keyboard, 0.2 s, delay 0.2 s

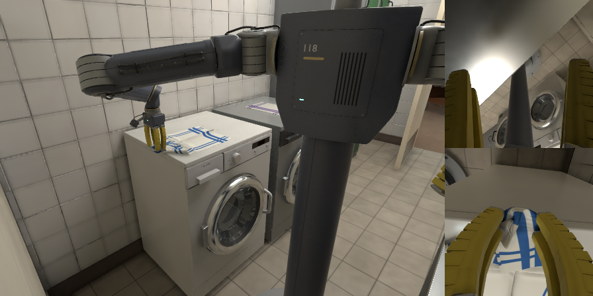R -298 446 1056, -1 100 0, -70 -1 72, 41. L 287 148 205, 0 100 0, -100 0 -5, 110. Camera 1319, 0 40 92, 100 1 0

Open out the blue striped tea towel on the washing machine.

R> d9 r19 w9 x1
